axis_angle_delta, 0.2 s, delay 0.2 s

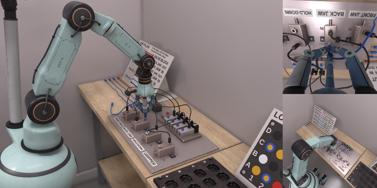R 419 -75 95, 0 0 -100, 61 79 0, 7, tips 0 -12 147, 10 6 147, -10 6 147. Camera -279 -1015 755, 53 73 -44, 81 -59 -2

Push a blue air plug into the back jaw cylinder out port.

position: -0.1 -0.1 -0.5; gripper: 0.8; thumb: 0.0 0.0 0.0; index: 0.0 0.1 0.0; middle: -0.1 0.0 -0.1
